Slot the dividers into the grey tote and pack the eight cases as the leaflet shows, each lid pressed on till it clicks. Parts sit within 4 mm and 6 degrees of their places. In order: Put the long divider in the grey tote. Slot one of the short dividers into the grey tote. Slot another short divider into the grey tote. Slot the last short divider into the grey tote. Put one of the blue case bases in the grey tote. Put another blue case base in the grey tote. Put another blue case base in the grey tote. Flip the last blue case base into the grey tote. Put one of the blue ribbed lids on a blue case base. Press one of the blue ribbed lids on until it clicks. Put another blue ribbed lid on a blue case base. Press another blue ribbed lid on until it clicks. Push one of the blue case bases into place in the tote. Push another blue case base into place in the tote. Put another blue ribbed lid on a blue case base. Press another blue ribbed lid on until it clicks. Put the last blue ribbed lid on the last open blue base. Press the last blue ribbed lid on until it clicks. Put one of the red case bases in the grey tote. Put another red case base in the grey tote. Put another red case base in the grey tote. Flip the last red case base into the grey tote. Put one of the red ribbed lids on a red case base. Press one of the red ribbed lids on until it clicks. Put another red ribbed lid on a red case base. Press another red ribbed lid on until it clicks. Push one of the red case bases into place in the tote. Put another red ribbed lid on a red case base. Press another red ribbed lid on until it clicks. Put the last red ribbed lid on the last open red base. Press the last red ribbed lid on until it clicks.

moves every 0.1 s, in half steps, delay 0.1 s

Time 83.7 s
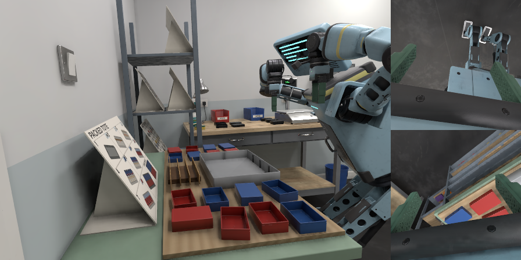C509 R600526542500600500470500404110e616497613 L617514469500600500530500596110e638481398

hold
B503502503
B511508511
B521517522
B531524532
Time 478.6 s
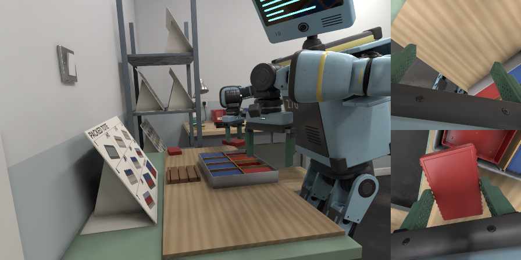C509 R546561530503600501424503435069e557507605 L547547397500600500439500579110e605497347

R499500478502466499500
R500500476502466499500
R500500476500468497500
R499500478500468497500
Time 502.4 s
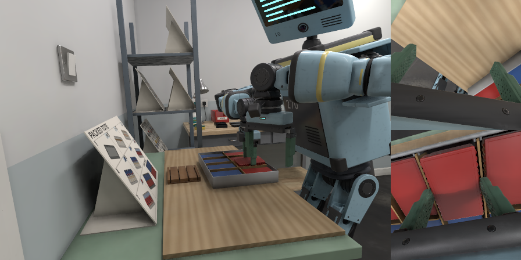C509 R552569471503600507514507401069e538511543 L547547397500600500439500579110e605497346

R500502500497500502500
R498502501497500502500
R500504503495500504500
R501506502495500504500
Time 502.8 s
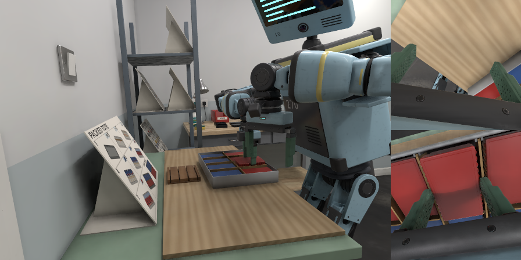C509 R552569471501600505514504401069e538512545 L547547397500600500439500579110e605497346

R501506502495500504500
R500508500
hold
R498508501
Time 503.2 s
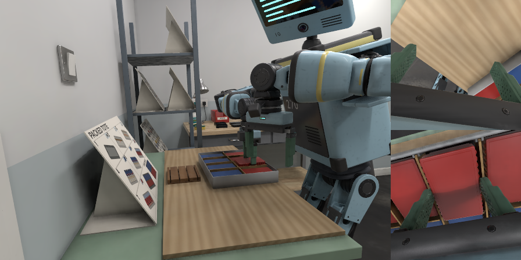C509 R552570471500600501514501401070e538512547 L547547397500600500439500579110e605497346

hold
R500506500
hold
R500504500
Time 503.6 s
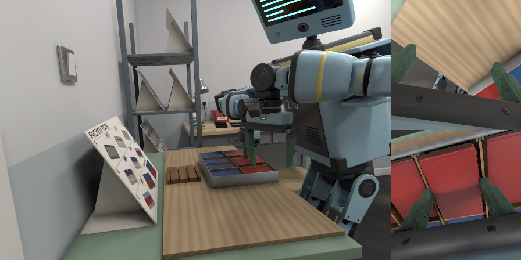C509 R552570471500600501514501401070e538512547 L547547397500600500439500579110e605497346

hold
hold
hold
hold
hold
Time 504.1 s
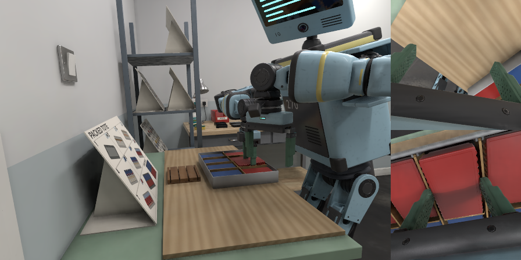C509 R552570471500600501514501401069e538512547 L547547397500600500439500579110e605497346

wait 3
R500502500
R500500500500500503500
R500498500
R500498500
R500496500501500502500
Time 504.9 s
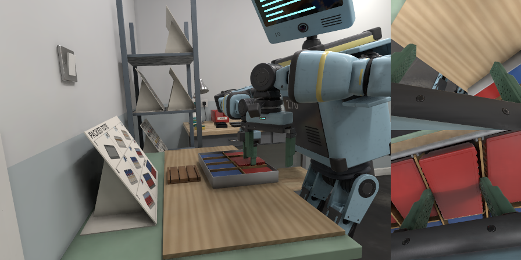C509 R551570471499600500514501401069e538512547 L547547397500600500439500579110e605497346

hold
R501500502500500503500
hold
hold
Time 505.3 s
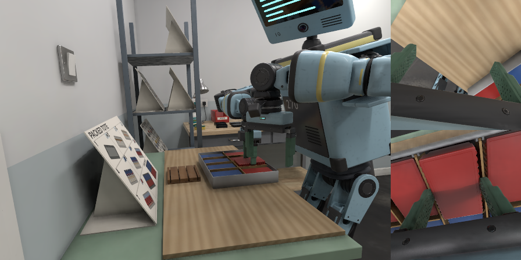C509 R552570472497600501514501401069e538512547 L547546397500600500439500579110e605497346

R502500499500500503500
R503502500
R503502500499498506500
hold
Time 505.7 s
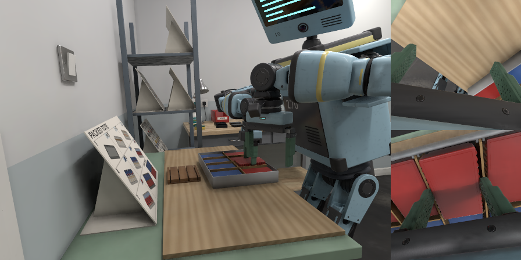C509 R552570472495600500514501401069e538512546 L547547397500600500439500579110e605497346

R502502499500500503500
hold
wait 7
R500500500500502500500
hold
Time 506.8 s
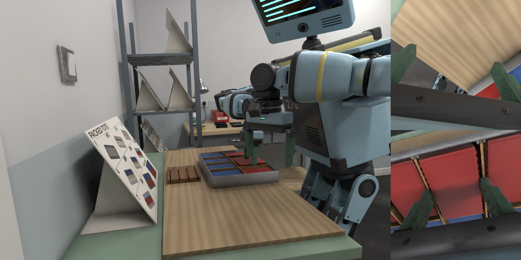C509 R552570472493600500514501401069e538512546 L547547397500600500439500579110e605497346

R500502500500502500500
R500502497
R500502497
hold
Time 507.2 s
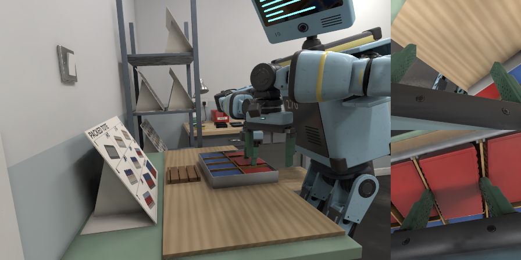C509 R552571471493600500513501401069e538512546 L547547397500600500439500579110e605497346

R497502500
hold
hold
hold
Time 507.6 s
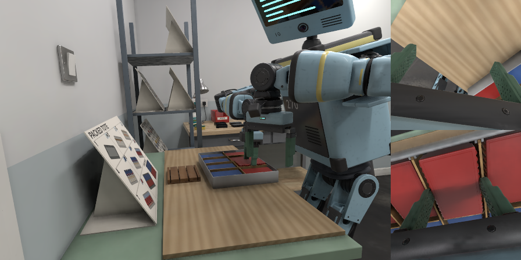C509 R552571471493600500513501401069e538512546 L547547397500600500439500579110e605497346

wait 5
R500500500500500500514
R500500500500500500506
hold
hold
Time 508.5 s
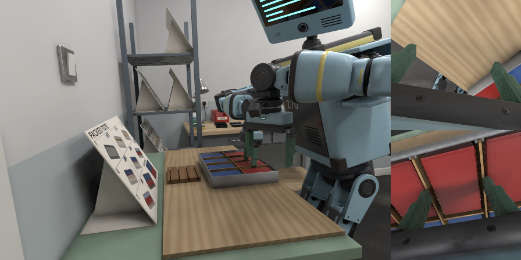C509 R552571471493600500513501401075e538512546 L547547397500600500439500579110e605497346

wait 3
R500498500500500500495
R500496500
R498494501500500497475
R498496501501500494500
